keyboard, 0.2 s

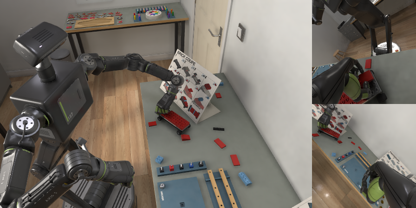R -149 738 417, 0 100 0, 92 0 39, 0, tips 17 41 106, 20 50 107, 6 44 64, -10 43 57, -22 42 52. L -8 1009 1015, 0 100 -4, 75 3 66, 16, tips 19 -25 107, 18 -67 108, 6 -45 63, -10 -43 56, -22 -42 51. Base. Camera 1061, -3 68 74, 100 5 0

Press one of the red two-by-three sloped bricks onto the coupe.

L> d1 f1 s1 x15
